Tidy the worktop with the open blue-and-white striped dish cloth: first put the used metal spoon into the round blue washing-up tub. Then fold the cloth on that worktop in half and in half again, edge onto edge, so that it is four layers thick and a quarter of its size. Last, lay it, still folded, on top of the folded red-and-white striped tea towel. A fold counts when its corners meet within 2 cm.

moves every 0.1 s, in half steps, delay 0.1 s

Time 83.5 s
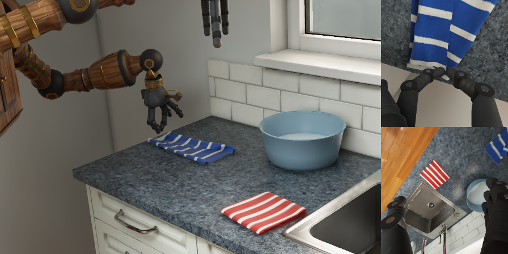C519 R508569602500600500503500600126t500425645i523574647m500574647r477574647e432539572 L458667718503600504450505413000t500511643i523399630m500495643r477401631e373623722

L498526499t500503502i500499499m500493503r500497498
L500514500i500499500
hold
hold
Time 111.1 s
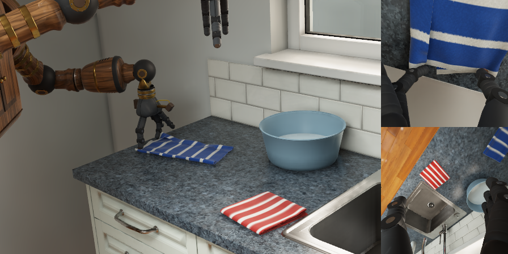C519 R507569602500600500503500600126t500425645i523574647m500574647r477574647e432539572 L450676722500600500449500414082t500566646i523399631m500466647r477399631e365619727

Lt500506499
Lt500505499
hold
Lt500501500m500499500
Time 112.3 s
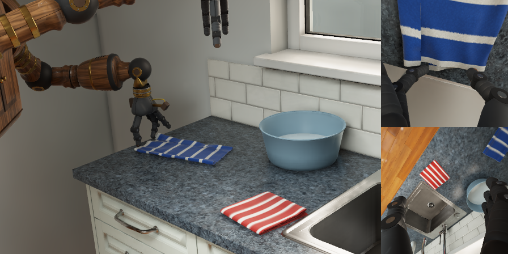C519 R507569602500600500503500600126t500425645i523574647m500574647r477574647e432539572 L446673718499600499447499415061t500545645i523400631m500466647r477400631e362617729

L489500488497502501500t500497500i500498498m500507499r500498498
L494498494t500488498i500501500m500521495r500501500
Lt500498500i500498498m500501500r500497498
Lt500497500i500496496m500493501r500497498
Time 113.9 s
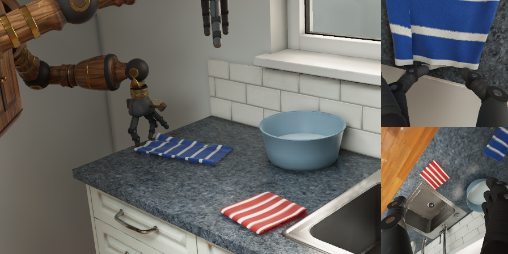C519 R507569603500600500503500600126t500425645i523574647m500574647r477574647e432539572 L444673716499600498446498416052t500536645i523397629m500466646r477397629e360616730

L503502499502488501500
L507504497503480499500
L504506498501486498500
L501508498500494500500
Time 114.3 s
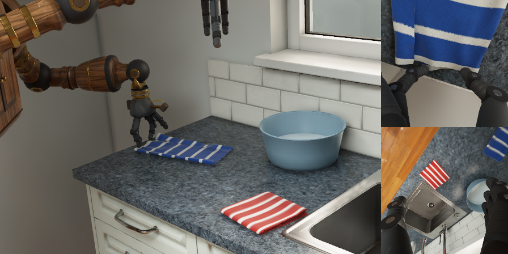C519 R507569603500600500503500600126t500425645i523574647m500574647r477574647e432539572 L445674716499600499454499411052t500536645i523397629m500466646r477397629e361617729

L500508500
L500506500
hold
L498504499
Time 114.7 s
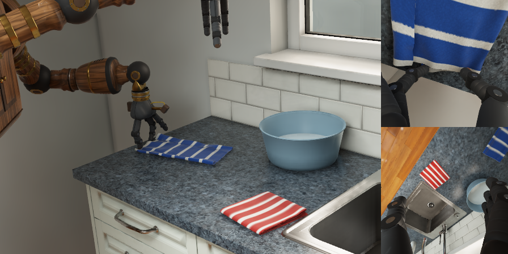C519 R507569602500600500503500600126t500425645i523574647m500574647r477574647e432539572 L445676716499600499456498410052t500536645i523397629m500466646r477398629e361619728

hold
hold
L500504500499500502500
L500504500496500502500
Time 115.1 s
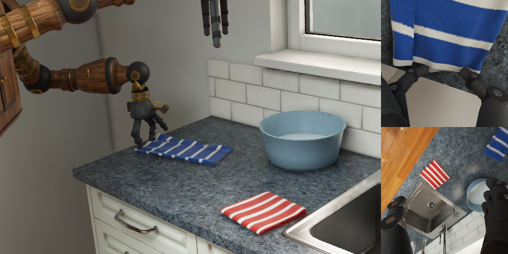C519 R507569602500600500503500600126t500425645i523574647m500574647r477574647e432539572 L445676716499600499456499410052t500536645i523397629m500466646r477398629e361619728

hold
hold
Lt500510500
Lt500517500
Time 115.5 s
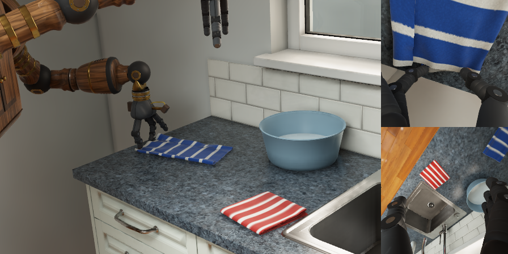C519 R507569602500600500503500600126t500425645i523574647m500574647r477574647e432539572 L445676716499600498456497410052t500536645i523397629m500466646r477398629e361619728

hold
hold
hold
hold
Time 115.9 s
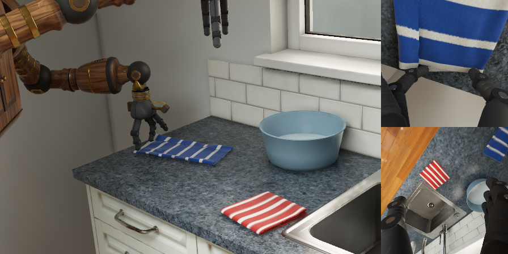C519 R507569602500600500503500600126t500425645i523574647m500574647r477574647e432539572 L445676716499600498456497410067t500551645i523397629m500466646r477398629e361619728

hold
hold
hold
Lt500505501
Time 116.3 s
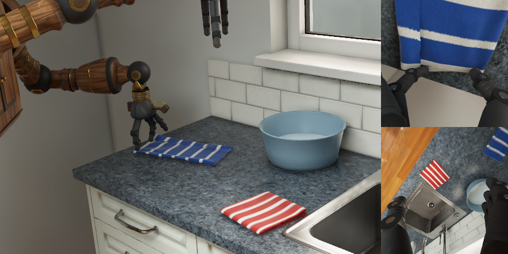C519 R507569602500600500503500600126t500425645i523574647m500574647r477574647e432539572 L445676716499600498456497410068t500552645i523397629m500466646r477398629e361619728

hold
Lt500506501
Lt500506501
Lt500506500
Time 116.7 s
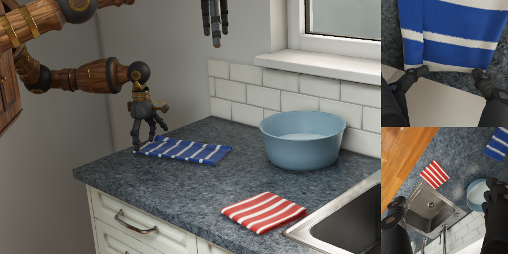C519 R507569602500600500503500600126t500425645i523574647m500574647r477574647e432539572 L445676716499600498456497410073t500557646i523397629m500466646r477398629e361619728

Lt500507500
Lt500507500
Lt500507499
Lt500507499
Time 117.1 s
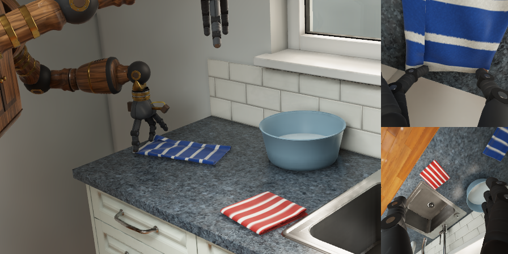C519 R507569602500600500503500600126t500425645i523574647m500574647r477574647e432539572 L445676716499600498456497410081t500565646i523397629m500466646r477398629e361619728

Lt500507499
Lt500506499
hold
L498502499
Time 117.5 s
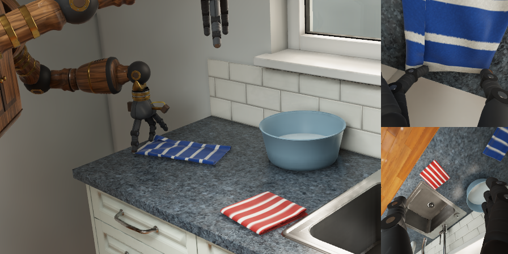C519 R507569602500600500503500600126t500425645i523574647m500574647r477574647e432539572 L445676716499600498456497410088t500572645i523397629m500466646r477398629e361619728

L497494501
L497480501
L500466500t500499500
L503456495
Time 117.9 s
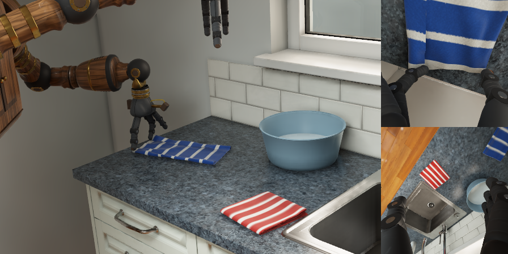C519 R508569603500600500503500600126t500425645i523574647m500574647r477574647e432539572 L445673716498600497456497410089t500572645i523397629m500466646r477398629e361617729

L507450493
L506458492
L502480497
hold
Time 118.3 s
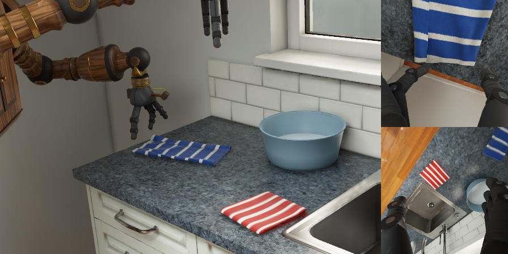C519 R507569602500600500503500600126t500425645i523574647m500574647r477574647e432539572 L446664714498600497456497410088t500571645i523397629m500466646r477398629e363613732

hold
L509494494501514498500t500488500
L518490488502530497500t500480500
L522490486501536496500t500481499
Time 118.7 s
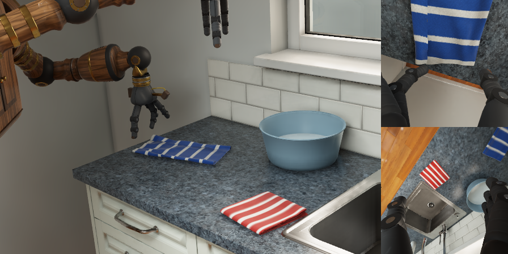C519 R507569603500600500503500600126t500425645i523574647m500574647r477574647e432539572 L448663714499600498449497414083t500566646i523397629m500466646r477398629e364613731

L522490486501534496500t500485499
L522488486502534497500t500488499
L519490486502534497500t500489500
L521490487502534497500t500489500
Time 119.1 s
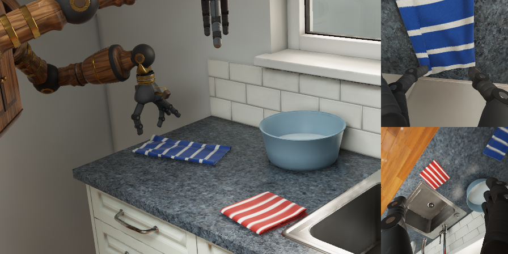C519 R508569603500600500503500600126t500425645i523574647m500574647r477574647e432539572 L453661710501600499428500431065t500548645i523397629m500466646r477398629e369619727

L521490487502534497500t500499500
L522490486502534494500t500496500i500502502m500510499r500502502
L522490486502534494500t500497500i500500499m500499500r500499500
L519490486502534497500t500495500m500498500
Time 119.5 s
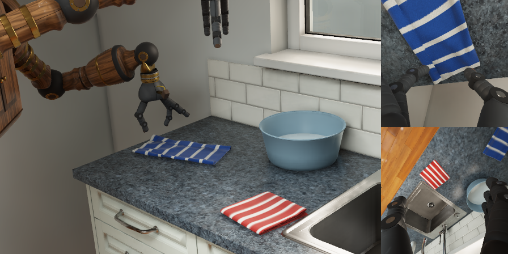C519 R508569602500600500503500600126t500425645i523574647m500574647r477574647e432539572 L458659708505600499412504453055t500542645i523398630m500469646r477398630e373623722

L521490487502534497500t500499500i500500499m500496500
L521490487501534496500t500497500i500496497m500498500
L522488486501534496500i500496496
L520488485502536497500
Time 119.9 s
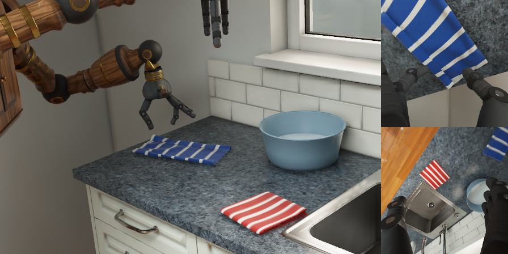C519 R508569603500600500503500600126t500425645i523574647m500574647r477574647e432539572 L462656705507600498403506478055t500539645i523399631m500466646r477398630e377626718

L519490486502534497500t500498500i500499499
L521490487502534497500
L521490487502534494500
L521490487501534496500
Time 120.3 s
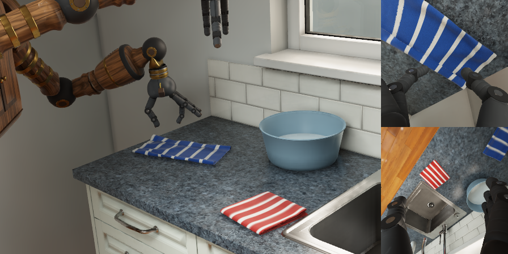C519 R507569602500600500503500600126t500425645i523574647m500574647r477574647e432539572 L467654702509600498401509505054t500537645i523397629m500466646r477398630e382628713

L522490486501534496500
L522490486502534497500
L521490487502534497500
L521488487501534496500
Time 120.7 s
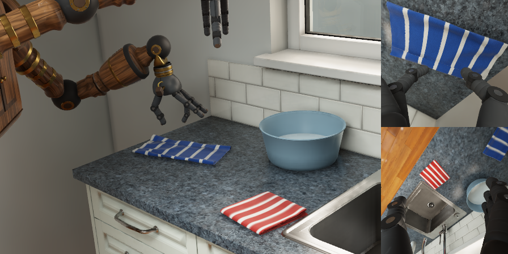C519 R507569603500600500503500600126t500425645i523574647m500574647r477574647e432539572 L472652699511599496406512531053t500537645i523397629m500466646r477398630e387629709

L518488488502532494500
L510494492502520497500
L504498498
hold
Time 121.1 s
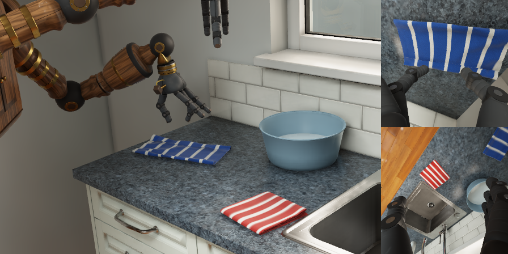C519 R508569603500600500503500600126t500425645i523574647m500574647r477574647e432539572 L475651697513599494414514549053t500537645i523397629m500466646r477398630e391629706

hold
L512506496499484502500t500496500m500504500r500499499
L524512492498470503500t500488500m500512500
L530512491501466503500t500488500
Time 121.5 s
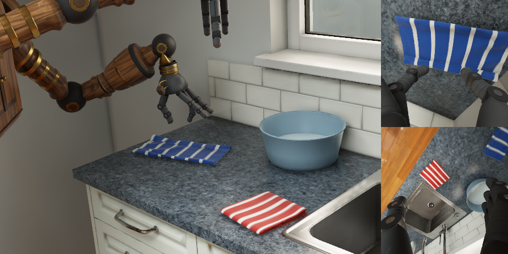C519 R507569603500600500503500600126t500425645i523574647m500574647r477574647e432539572 L477652696512599495410513541050t500536645i523397629m500467646r477399630e392630704

L530512491501466503500t500488500m500511500
L528514490499466502500t500487500m500511501
L527512492499464502500t500488500m500511501
L527512492501466503500t500497499m500504499
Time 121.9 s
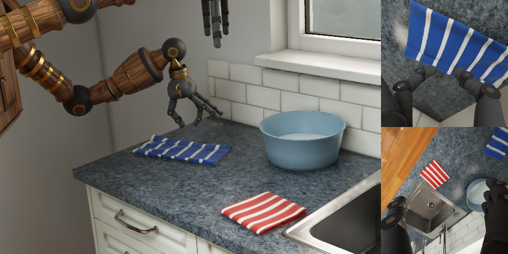C519 R508569602500600500503500600126t500425645i523574647m500574647r477574647e432539572 L484655694511599497402511516023t500522645i523397629m500481647r477399631e398631697

L530512491501466503500t500489496i500504503m500516493r500501500
L530514491499466502500t500497499i500501500m500502499r500498498
L530512491499466502500t500490497i500502502m500514495r500500499
L530512491499466504500t500485494i500504503m500520490r500501501
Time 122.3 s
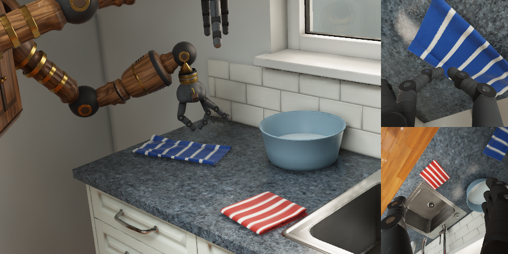C519 R508569602500600500503500600126t500425645i523574647m500574647r477574647e432539572 L491658692509600499401509489005t500514643i523400631m500491644r477401633e404630690

L529512493501466503500t500501502i500498499m500497503r500496497
L527512492499466502500t500502502i500499500m500496503r500496497
L527512492499466502500t500502501i500502502m500497502r500498499
L530514491499466502500t500501501i500499499m500496502r500497497
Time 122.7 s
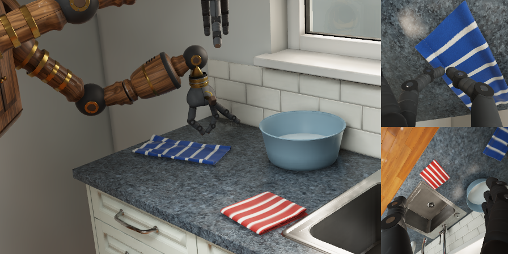C519 R508569603500600500503500600126t500425645i523574647m500574647r477574647e432539572 L497661691506600500407506463001t500512644i523399631m500493645r477400631e411627684

L530512491499466502500i500498498
L530512491501466503500r500497497
L527516492501466503500r500496496
L526522493499466502500m500499500
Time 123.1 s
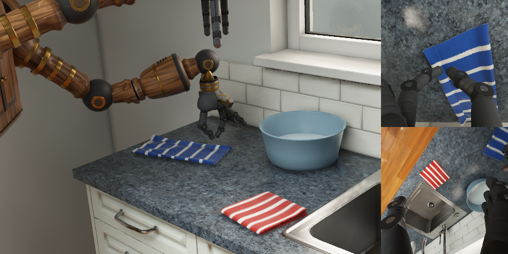C519 R508569603500600500503500600126t500425645i523574647m500574647r477574647e432539572 L504664689503600502420504440005t500513645i523398630m500490647r477400632e418623680

L523528494499466502500r500497497
L518532498499470502500
L514534497499476502500
L507520497500486500500r500497498
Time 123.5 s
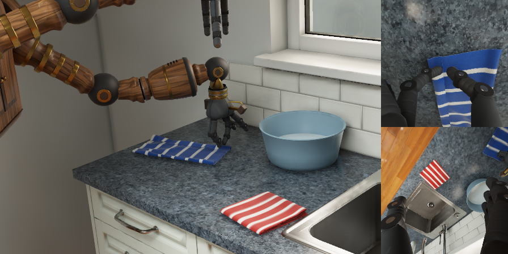C519 R508569603500600500503500600126t500425645i523574647m500574647r477574647e432539572 L509671688501600501437501422006t500513645i523398629m500489647r477401632e423618677

L501506498
Lr500496497
L499498502500500500500r500498498
hold
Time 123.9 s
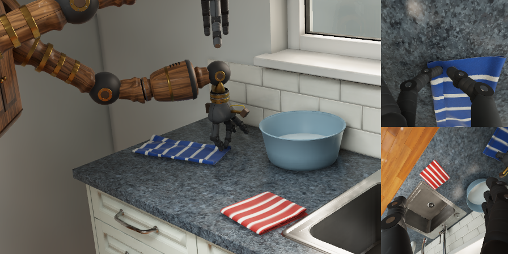C519 R507569603500600500503500600126t500425645i523574647m500574647r477574647e432539572 L509673688501600501441501420006t500513645i523398629m500489647r477397629e424617676

L500498500
L500500500500498500500r500498498
L500502500501490498500r500497497
L500506500501484498500
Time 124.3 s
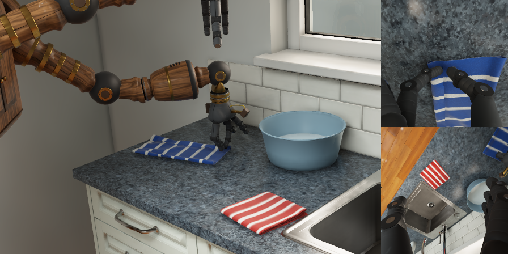C519 R508569603500600500503500600126t500425645i523574647m500574647r477574647e432539572 L510673688501600501442501418006t500513645i523398629m500489647r477400631e424616676

L500508500500488500500
L500508500
L500508500
L498508499
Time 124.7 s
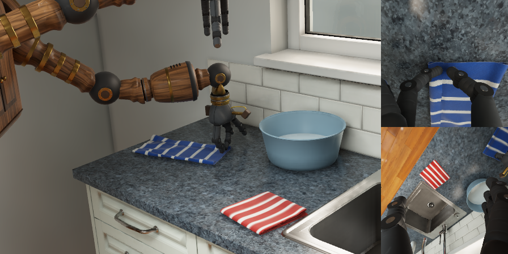C519 R507569603500600500503500600126t500425645i523574647m500574647r477574647e432539572 L510675688501600501448502415006t500513645i523398629m500489647r477400631e424616676

hold
hold
hold
Lm500493500
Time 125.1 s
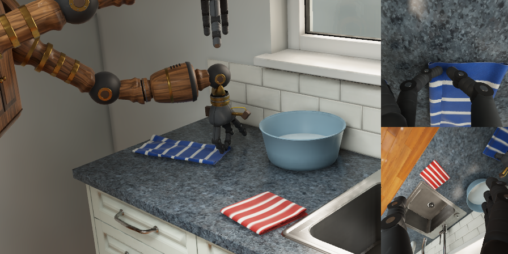C519 R507569602500600500503500600126t500425645i523574647m500574647r477574647e432539572 L510675688501600502448502415005t500512645i523398629m500490646r477400631e424616676

hold
Lm500493500
Lm500491500
Lm500491501
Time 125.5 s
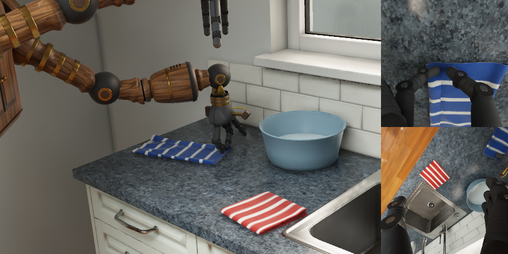C519 R507569602500600500503500600126t500425645i523574647m500574647r477574647e432539572 L510675688501600501448502415010t500512644i523398629m500484646r477400631e424617676

Lm500490501
Lm500490501
Lm500491501
hold
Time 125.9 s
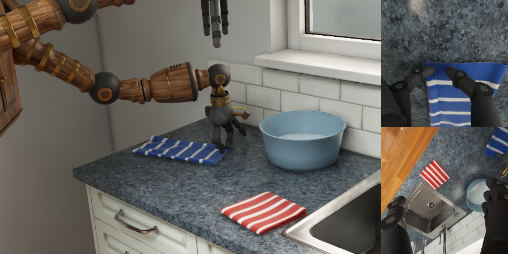C519 R507569602500600500503500600126t500425645i523574647m500574647r477574647e432539572 L510675688501600501448502415020t500512644i523398629m500474646r477400631e424617676

hold
Lm500497500
hold
L500500500
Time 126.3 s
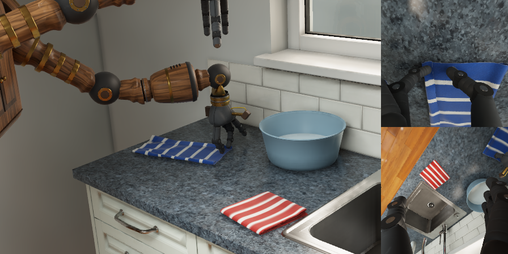C519 R507569602500600500503500600126t500425645i523574647m500574647r477574647e432539572 L510675688501600502448502415024t500512644i523398629m500470647r477400631e424617676

L500490500
L497476501
L493458503
L492452502
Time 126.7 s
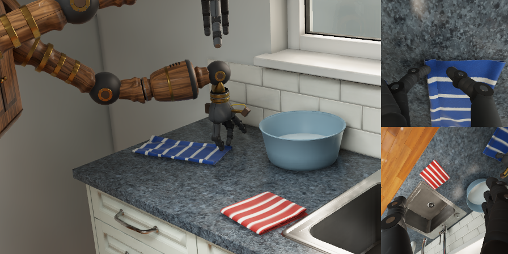C519 R508569603500600500503500600126t500425645i523574647m500574647r477574647e432539572 L509672688501600501448502415026t500512645i523398629m500469647r477400631e424617676

L494468501
hold
hold
L488498504500516500500t500506500m500507500
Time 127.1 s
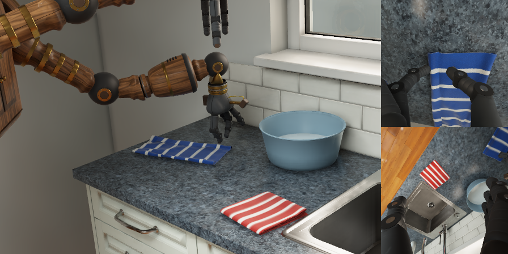C519 R507569602500600500503500600126t500425645i523574647m500574647r477574647e432539572 L509666688501600501448502415026t500512645i523398629m500469647r477400631e423617677

L473494508500532500500t500519500m500501500
L467494509500536500500
L467492509499536502500
L467492509499536502500
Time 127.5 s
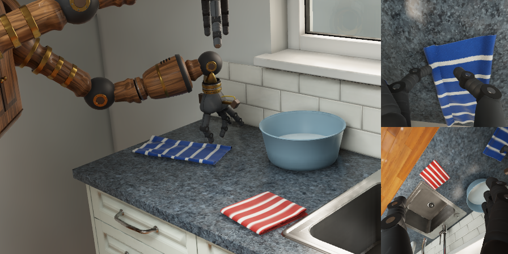C519 R507569603500600500503500600126t500425645i523574647m500574647r477574647e432539572 L503665690501600501430502429038t500527645i523398629m500471647r477400631e419621679

L470494509499534502500
L470496509501534503500
L468494508502536501500t500501500
L467494509500536500500
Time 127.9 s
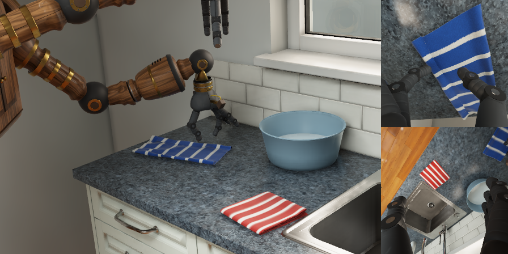C519 R508569603500600500503500600126t500425645i523574647m500574647r477574647e432539572 L496664692501600501413501450043t500531645i523398629m500470647r477400631e414625683

L470496509499536502500
L473498508499536502500
L474500507499536502500
L476502508501534503500
